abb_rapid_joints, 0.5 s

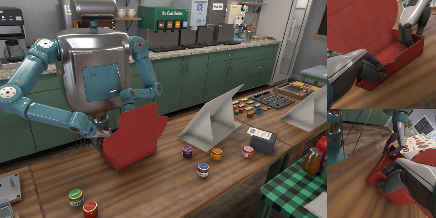R joints 61 42 -83 96 -87 52 124, 399 -116 47, 0 0 -100, -13 99 0, 4, tips 16 38 123, 22 56 124, 4 57 125. L joints 13 23 -56 123 -9 -78 70, 347 32 47, 2 -27 -96, -100 -4 -1, 0, tips 14 -40 124, 21 -52 125, 4 -52 125. Torso joints 339. Base. Camera 1282 -382 706, -74 51 -44, 55 83 4
T_ROB_R: MoveAbsJ [60.6,42.3,-82.8,96.0,-86.9,51.6,123.9], vmax, fine, tool0;
T_ROB_R: g_MoveTo 3.8;
T_ROB_R: Set_thumb [15.9,38.0,123.2];
T_ROB_R: Set_index [21.8,56.5,124.4];
T_ROB_R: Set_middle [3.8,57.1,124.5];
T_ROB_L: MoveAbsJ [12.9,22.9,-56.5,123.5,-9.1,-78.3,69.6], vmax, fine, tool0;
T_ROB_L: g_MoveTo 0.0;
T_ROB_L: Set_thumb [14.2,-39.8,124.2];
T_ROB_L: Set_index [20.5,-51.9,125.2];
T_ROB_L: Set_middle [3.8,-51.6,124.5];
Set_torso [338.7];
Set_base [0.0,0.0,0.0];

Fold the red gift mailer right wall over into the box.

T_ROB_R: MoveAbsJ [59.6,41.4,-82.9,94.2,-86.7,50.9,122.4], vmax, fine, tool0;
T_ROB_R: g_MoveTo 0.4;
T_ROB_R: Set_thumb [19.0,63.0,111.2];
T_ROB_R: Set_index [19.9,42.2,117.3];
T_ROB_R: Set_middle [4.3,49.3,120.9];
T_ROB_L: MoveAbsJ [12.9,22.9,-56.5,122.4,-8.7,-77.7,69.6], vmax, fine, tool0;
T_ROB_L: g_MoveTo 0.6;
T_ROB_L: Set_thumb [12.3,-67.8,111.2];
T_ROB_L: Set_index [19.4,-32.3,115.5];
T_ROB_L: Set_middle [4.2,-47.4,122.6];
Set_base [0.1,0.0,0.0];
